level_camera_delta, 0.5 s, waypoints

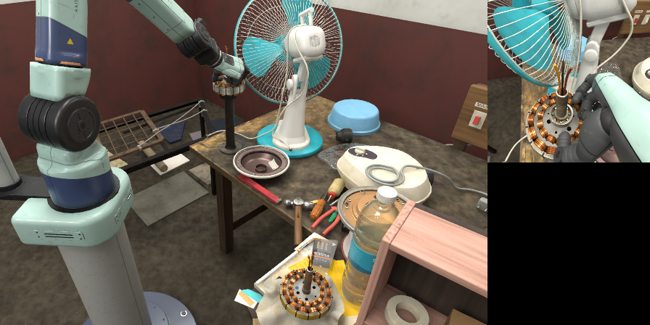R -49 430 1105, -10 85 52, 98 0 19, 29, tips 15 17 107, 16 77 107, 6 44 74, -10 40 66, -21 39 59. Camera 703, 0 57 82, 100 1 0

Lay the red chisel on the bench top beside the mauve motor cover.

R515454441501501491501t501500500i500500500m500500500r500500500l500500500
